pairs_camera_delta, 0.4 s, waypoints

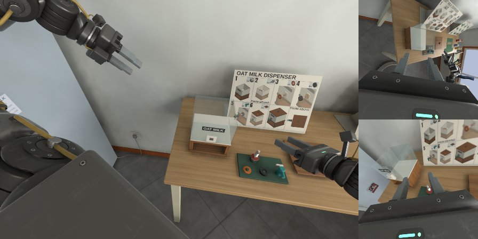R 362 76 531, -33 -34 88, 94 -11 32, 50. L -147 -166 493, 66 40 63, 73 -16 -66, 46. Base. Camera 654, 0 -71 -71

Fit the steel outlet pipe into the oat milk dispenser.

R: position x=-8 y=+81 z=+99 rotation rx=-10.0 ry=+12.4 rz=-3.4 | L: position x=+63 y=+17 z=+28 rotation rx=-18.3 ry=-0.2 rz=-13.1
